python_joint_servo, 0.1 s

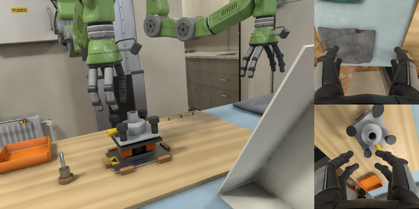R joints -3 -3 64 53 115 154 150, 530 -175 153, -1 0 -100, 84 -54 -1, 51, tips 18 -39 147, 18 29 147, -18 29 147, -18 -29 147. L joints 25 -10 77 44 122 145 -173, 478 386 153, 0 0 -100, 0 -100 0, 126, tips 18 74 147, 18 -74 147, -18 -74 147, -18 74 147. Torso joints 790. Base. Camera 1091 -290 280, -89 38 -25, 41 91 -9
right.servo_j([-0.048, -0.047, 1.122, 0.929, 2.006, 2.689, 2.617])
right.gripper.move(0.051)
right.move_thumb(0.018, -0.039, 0.147)
right.move_index(0.018, 0.029, 0.147)
right.move_middle(-0.018, 0.029, 0.147)
right.move_ring(-0.018, -0.029, 0.147)
left.servo_j([0.443, -0.166, 1.336, 0.773, 2.134, 2.531, -3.023])
left.gripper.move(0.126)
left.move_thumb(0.018, 0.074, 0.147)
left.move_index(0.018, -0.074, 0.147)
left.move_middle(-0.018, -0.074, 0.147)
left.move_ring(-0.018, 0.074, 0.147)
torso.move(0.790)
base.move(0.000, 0.000, 0.000)

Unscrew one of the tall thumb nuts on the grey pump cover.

right.servo_j([-0.050, -0.027, 1.060, 0.983, 2.000, 2.692, 2.746])
right.gripper.move(0.030)
right.move_thumb(0.018, -0.027, 0.147)
right.move_index(0.018, 0.017, 0.147)
right.move_middle(-0.018, 0.017, 0.147)
right.move_ring(-0.018, -0.017, 0.147)
